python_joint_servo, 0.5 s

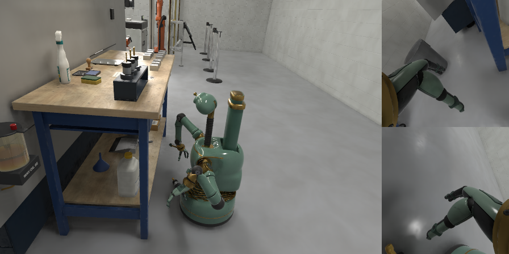R joints 131 31 -22 127 96 30 -4, 195 -363 187, 2 17 -99, -64 -75 -14, 81, tips 12 -11 103, 18 85 105, 3 90 105. L joints 132 114 105 128 83 114 -146, 225 410 428, 0 0 -100, -87 -50 0, 81, tips 13 10 103, 18 -89 104, 3 -89 105. Torso joints 41. Camera 232 1368 1334, -4 -90 -44, -100 1 8
right.servo_j([2.282, 0.537, -0.378, 2.223, 1.672, 0.528, -0.062])
right.gripper.move(0.081)
right.move_thumb(0.012, -0.011, 0.103)
right.move_index(0.018, 0.085, 0.105)
right.move_middle(0.003, 0.090, 0.105)
left.servo_j([2.300, 1.995, 1.832, 2.242, 1.453, 1.982, -2.556])
left.gripper.move(0.081)
left.move_thumb(0.013, 0.010, 0.103)
left.move_index(0.018, -0.089, 0.104)
left.move_middle(0.003, -0.089, 0.105)
torso.move(0.041)

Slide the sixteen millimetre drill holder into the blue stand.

right.servo_j([2.159, 0.685, -0.031, 2.231, 1.747, 0.902, 0.379])
right.move_thumb(0.012, -0.011, 0.102)
right.move_index(0.018, 0.089, 0.104)
left.servo_j([2.299, 2.000, 1.828, 2.245, 1.451, 1.979, -2.556])
torso.move(0.042)
